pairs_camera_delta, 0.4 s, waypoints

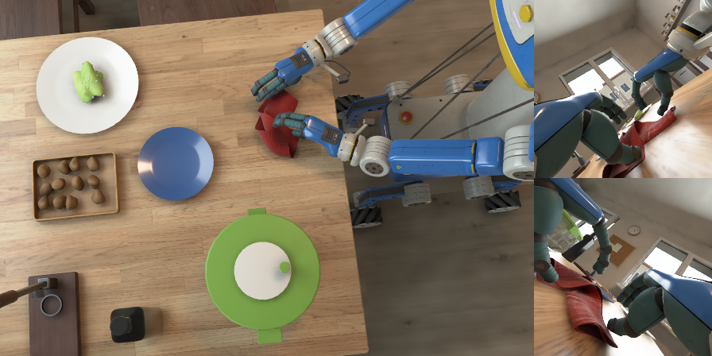R -5 -200 1447, -65 52 55, -55 18 -82, 33, tips 15 22 125, 21 69 125, 4 70 125. L 51 -121 1427, -72 -10 68, 61 36 70, 56, tips 15 -12 124, 21 -82 125, 4 -83 125. Base. Camera 2160, 0 -21 -98

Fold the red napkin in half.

R: position x=-4 y=+3 z=+8 grip=-1 thumb thumb_x=+0 thumb_y=+1 thumb_z=+0 index index_x=+0 index_y=-1 index_z=+0 middle middle_x=+0 middle_y=+0 middle_z=+0 | L: position x=+0 y=+0 z=+1 grip=+5 thumb thumb_x=+0 thumb_y=+6 thumb_z=+1 index index_x=+0 index_y=+0 index_z=+0 middle middle_x=+0 middle_y=+0 middle_z=+0
